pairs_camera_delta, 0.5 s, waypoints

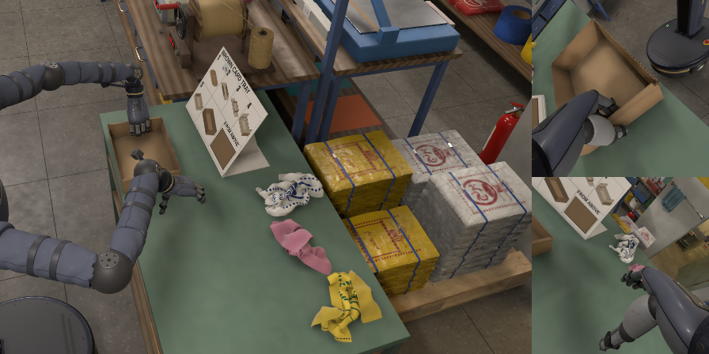R -253 77 1604, -12 69 71, 80 -36 48, 96, tips 15 -12 123, 21 106 124, 4 106 125, -13 107 122, -28 105 102. L -501 -183 2069, -17 53 83, -24 -84 49, 8, tips 15 -44 124, 21 -67 125, 5 -66 123, -12 -64 119, -27 -68 109. Base. Camera 2270, 11 -69 -72

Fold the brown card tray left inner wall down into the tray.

R: position x=+0 y=+0 z=+1 thumb thumb_x=+0 thumb_y=+1 thumb_z=+1 middle middle_x=+0 middle_y=+0 middle_z=+0 ring ring_x=+0 ring_y=+0 ring_z=+0 little little_x=+0 little_y=+0 little_z=+0 | L: position x=+0 y=+0 z=+1 rotation rx=+0.1 ry=+0.0 rz=+0.0 grip=+49 thumb thumb_x=-1 thumb_y=+28 thumb_z=+0 index index_x=+0 index_y=-25 index_z=-1 middle middle_x=-1 middle_y=-20 middle_z=+2 ring ring_x=+0 ring_y=-19 ring_z=+2 little little_x=+0 little_y=-14 little_z=+1
